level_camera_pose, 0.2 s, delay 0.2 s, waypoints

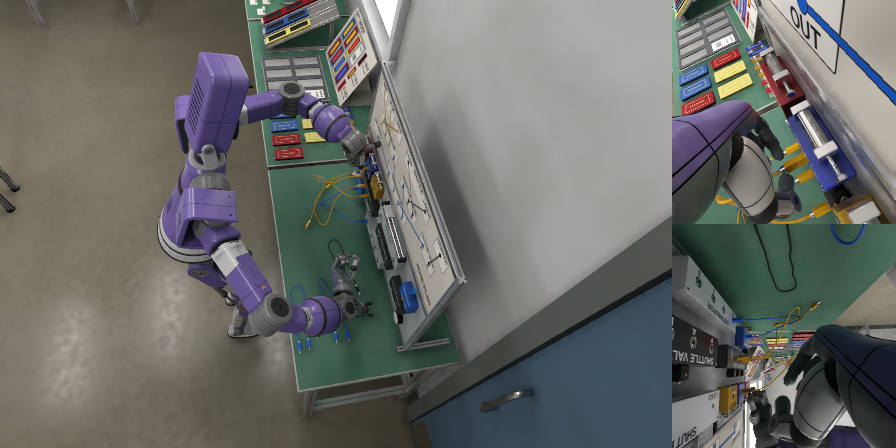R 173 1344 705, 37 -39 84, -43 73 53, 6, tips 18 32 106, 18 62 107, 6 44 74, -10 41 66. L 207 1323 1049, 28 92 -29, 14 -33 -93, 9, tips 18 -30 107, 18 -64 108, 7 -44 74, -10 -40 66. Base. Camera 1576, 7 85 52, 100 -8 0
R543836426537461584457573553006t500500500i500500500m500500500r500500500 L552831512528592471514467407009t500500500i500500500m500500500r500500500 B500500500

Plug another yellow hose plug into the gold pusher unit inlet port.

R543836426536461584458574553007t500499500i501501500m500500501 L540823506522592468496468405009t500501500r500500499
